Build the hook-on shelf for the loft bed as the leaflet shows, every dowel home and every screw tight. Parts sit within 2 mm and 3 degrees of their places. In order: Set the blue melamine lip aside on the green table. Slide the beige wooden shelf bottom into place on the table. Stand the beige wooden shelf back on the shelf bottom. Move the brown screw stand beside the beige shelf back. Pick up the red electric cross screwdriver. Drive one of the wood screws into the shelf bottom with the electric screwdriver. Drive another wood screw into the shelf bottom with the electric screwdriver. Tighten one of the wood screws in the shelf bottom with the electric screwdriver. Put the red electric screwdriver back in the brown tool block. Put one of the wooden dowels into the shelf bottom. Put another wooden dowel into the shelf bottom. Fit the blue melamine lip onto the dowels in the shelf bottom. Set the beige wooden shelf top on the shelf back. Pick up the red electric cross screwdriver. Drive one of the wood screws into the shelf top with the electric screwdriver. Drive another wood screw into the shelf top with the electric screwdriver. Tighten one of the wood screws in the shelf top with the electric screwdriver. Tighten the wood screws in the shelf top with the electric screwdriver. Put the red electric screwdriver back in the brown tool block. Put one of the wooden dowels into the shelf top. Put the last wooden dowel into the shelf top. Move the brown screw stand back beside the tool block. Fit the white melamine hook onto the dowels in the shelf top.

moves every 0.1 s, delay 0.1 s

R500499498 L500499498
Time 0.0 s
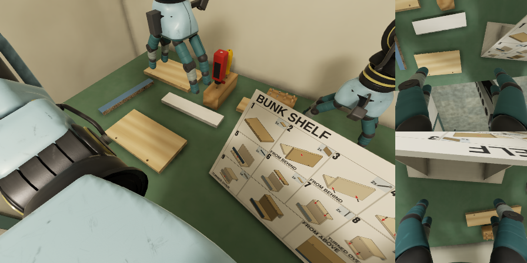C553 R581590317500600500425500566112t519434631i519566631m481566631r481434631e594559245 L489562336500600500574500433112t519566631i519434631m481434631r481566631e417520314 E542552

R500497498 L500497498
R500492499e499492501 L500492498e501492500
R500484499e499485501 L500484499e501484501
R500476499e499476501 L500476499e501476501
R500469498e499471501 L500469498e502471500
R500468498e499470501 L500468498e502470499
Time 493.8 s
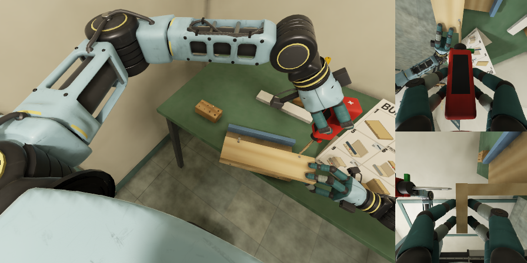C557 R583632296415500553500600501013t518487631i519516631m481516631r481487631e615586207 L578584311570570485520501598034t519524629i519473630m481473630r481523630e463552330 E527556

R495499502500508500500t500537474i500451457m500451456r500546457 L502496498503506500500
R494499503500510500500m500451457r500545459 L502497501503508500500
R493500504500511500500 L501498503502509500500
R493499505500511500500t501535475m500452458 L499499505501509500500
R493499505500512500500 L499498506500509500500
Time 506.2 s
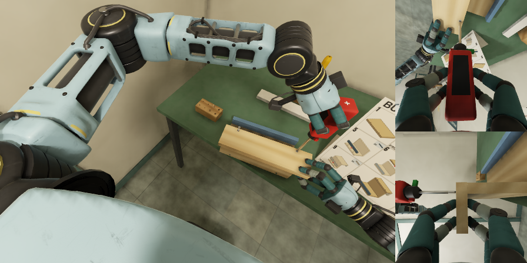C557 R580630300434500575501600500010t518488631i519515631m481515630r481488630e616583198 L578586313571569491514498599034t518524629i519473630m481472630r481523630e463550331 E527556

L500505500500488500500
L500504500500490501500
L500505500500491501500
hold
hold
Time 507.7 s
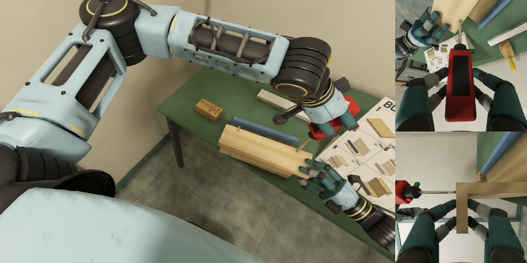C557 R580630300434500575501600500010t518488631i519515631m481515630r481488630e616583198 L578586313571569514482498598034t519524629i519473630m481472630r481523630e465545330 E527556

hold
hold
hold
hold
hold
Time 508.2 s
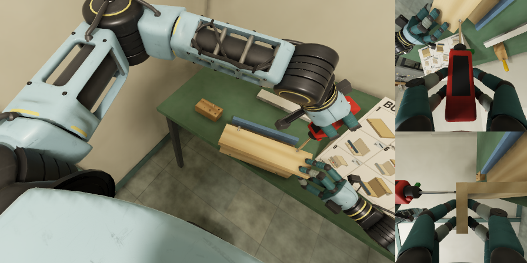C557 R580630300434500575501600500010t518488631i519515631m481515630r481488630e616583198 L578586313570569519476498597034t518524629i519473630m481472630r481523630e467544329 E527556

L500505501
L500506501
L500506501499498501500
L499507500
L500508501
hold
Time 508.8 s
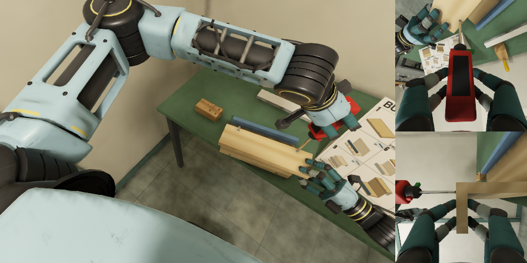C557 R580630300434500576501600500010t518488631i519515631m481515630r481488630e616583198 L578586313570569518476498597034t518524629i519473630m481472630r481523630e467545329 E527556

L500508501
hold
hold
hold
hold
hold
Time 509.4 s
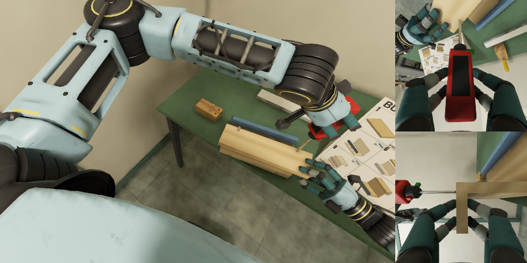C557 R580630300435500576501600500010t518488631i519515631m481515630r481488630e616583198 L578586313570569519476498597034t518524629i519473630m481472630r481523630e468545329 E527556

hold
hold
L499509501
Rt501533479i500452452 L500510501
hold
L501510501
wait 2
